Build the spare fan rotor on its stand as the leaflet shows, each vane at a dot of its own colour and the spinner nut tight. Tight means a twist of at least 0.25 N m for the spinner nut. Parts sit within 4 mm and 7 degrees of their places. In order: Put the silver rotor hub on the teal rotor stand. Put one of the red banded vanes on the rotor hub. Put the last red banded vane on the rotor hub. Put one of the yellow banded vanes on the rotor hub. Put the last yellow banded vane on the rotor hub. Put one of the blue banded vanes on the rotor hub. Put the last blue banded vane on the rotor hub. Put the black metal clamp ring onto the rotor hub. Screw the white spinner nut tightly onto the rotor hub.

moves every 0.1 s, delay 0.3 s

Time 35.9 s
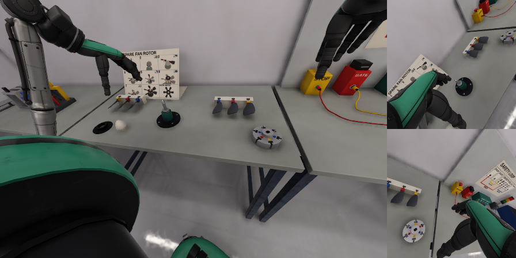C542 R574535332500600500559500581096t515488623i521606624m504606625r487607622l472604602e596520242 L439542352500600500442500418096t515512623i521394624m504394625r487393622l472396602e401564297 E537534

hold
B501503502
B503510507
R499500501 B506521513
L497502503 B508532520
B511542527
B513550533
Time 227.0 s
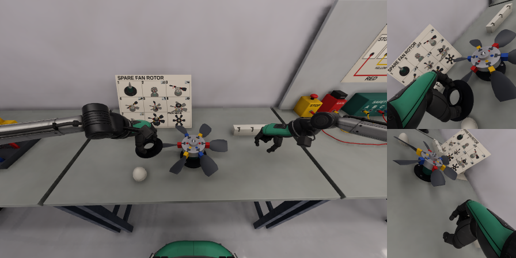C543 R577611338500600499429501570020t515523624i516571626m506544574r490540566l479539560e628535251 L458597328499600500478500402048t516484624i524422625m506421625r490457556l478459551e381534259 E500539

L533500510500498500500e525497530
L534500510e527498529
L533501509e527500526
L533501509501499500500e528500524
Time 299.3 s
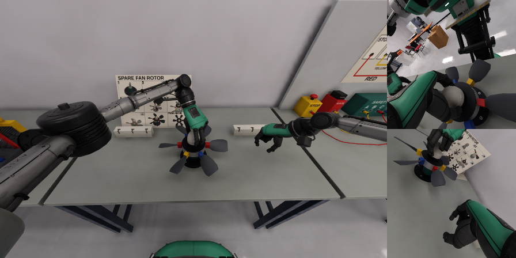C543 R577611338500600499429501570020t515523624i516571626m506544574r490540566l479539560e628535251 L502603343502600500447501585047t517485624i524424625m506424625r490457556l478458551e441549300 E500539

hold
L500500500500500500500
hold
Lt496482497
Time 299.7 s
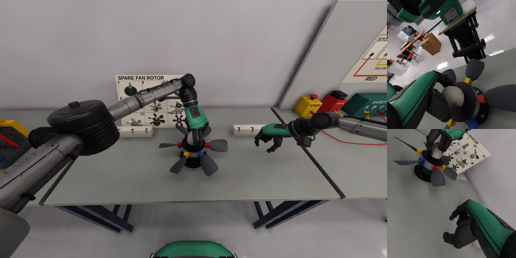C543 R577611338500600499429501570020t515523624i516571626m506544574r490540566l479539560e628535251 L502603342501600500456500590047t516485624i524424625m506424625r490457556l478458551e446548300 E500539

hold
Lt498488498i499506499m500506498
Lt500497500i500501500m500502500
Lt501501500i500499500m500499500
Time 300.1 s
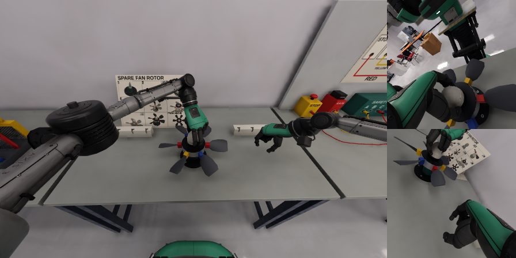C543 R577611338500600499429501570020t515523624i516571626m506544574r490540566l479539560e628535251 L501603342502600500456501590047t516485624i524424625m506424625r490457556l478458551e445548300 E500539

Lt501501500i500499500m500499500
Lt500502500i500498500m500498500
Lt500502500i500497500m500498500
Lt499506500i500492500m500493500r500501502l500501501
Lt499507500i499491500m500492500r500500504l501502505
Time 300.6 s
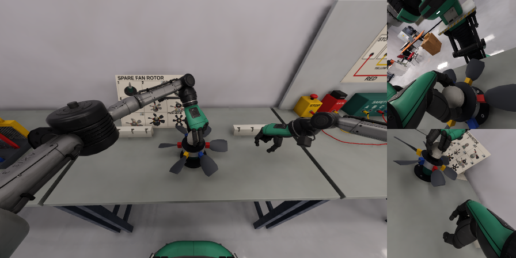C543 R577611338500600499429500570020t515523624i516571626m506544574r490540566l479539560e628535251 L501603342502600500456501590050t516487624i525422626m506422625r490457556l478458551e446548300 E500539

Lt499504500i499494500r500501504l500501503
Lr500503504l501503504
Lr500502504l501502503
Lr500501505
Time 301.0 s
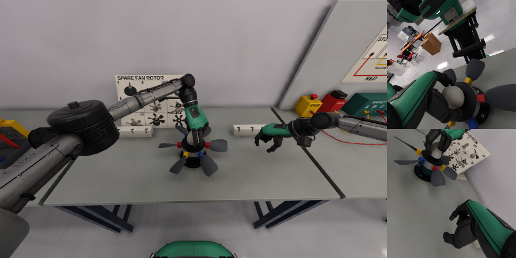C543 R577611338500600499429500570020t515523624i516571626m506544574r490540566l479539560e628535251 L501603342502600500456500590062t516492624i524415626m506416625r490458558l478459553e446548300 E500539

Ll500500502
hold
Lr500500501l500500501
L500499500500498500500r500500501l500499501
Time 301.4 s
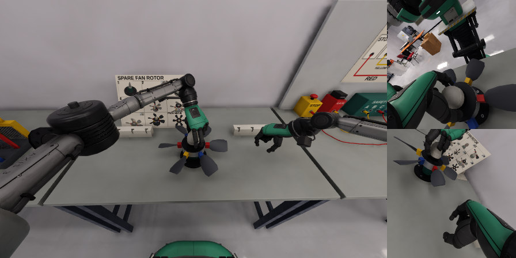C543 R577611338500600499429500570020t515523624i516571626m506544574r490540566l479539560e628535251 L501603342501600500456500590066t515494624i524413626m506413625r490460563l479462557e446548300 E500539

L501499500500491500500
L501500501500482500500
L500500501500470500500
L500500500500462500500e456505493
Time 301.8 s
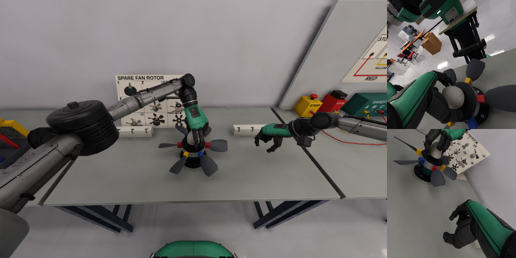C543 R577611338500600499429500570020t515523624i516571626m506544574r490540566l479539560e628535251 L501603342501600500454500589066t515494624i524413626m506413625r490460566l479461559e445548300 E500539

L499500499499458500500
L499499499499457500500
L500499500500457499500
L500499499501457499500e461496485
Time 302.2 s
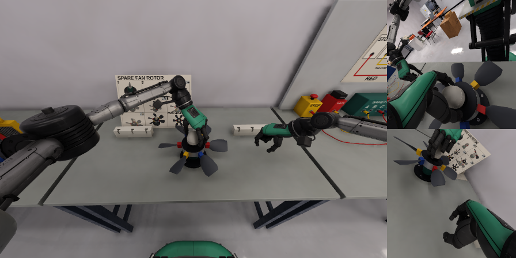C543 R577611338500600499429500570020t515523624i516571626m506544574r490540566l479539560e628535251 L502603343500600501420500561066t515494624i524413626m506413625r490460566l478461559e433550298 E500539

L500500499500457499500
L500499500500457499500
L500500500500457500500
L500499499500457500500
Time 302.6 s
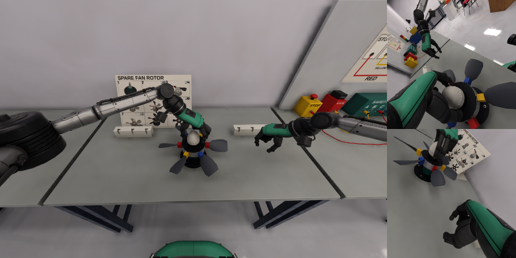C543 R577611338500600499429500570020t515523624i516571626m506544574r490540566l479539560e628535251 L501603342500600500400500503066t515494624i524413626m506413625r490460566l478461559e416551292 E500539

L501500499500457500500
L501500500500457500500e500494501
L501499500501457500500
L500499500500457500500
